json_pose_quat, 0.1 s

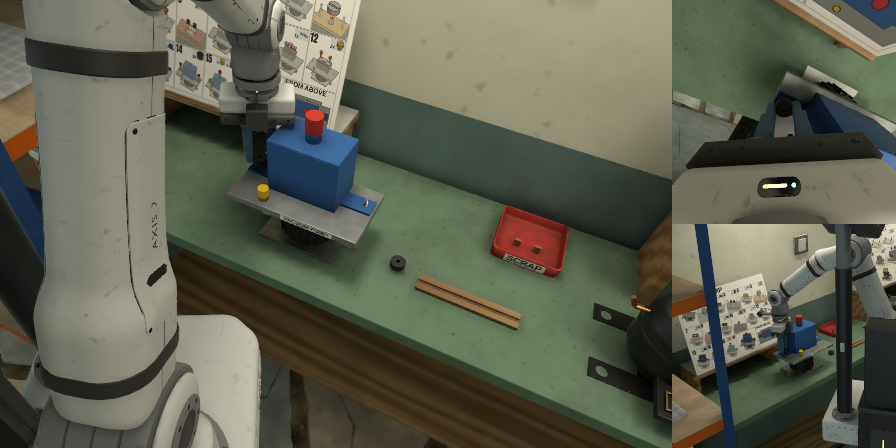R 167 459 131, 0 0 -100, 100 1 0, 23. Base. Camera 206 -188 648, 11 68 -72, 99 -8 8
{"arm": {"position": [0.167, 0.459, 0.131], "rotation": [0.000, 0.704, 0.710, -0.002], "gripper": 0.023}, "base": [0.000, 0.000, 0.000]}

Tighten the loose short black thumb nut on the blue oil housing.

{"arm": {"position": [0.167, 0.460, 0.131], "gripper": 0.038}}
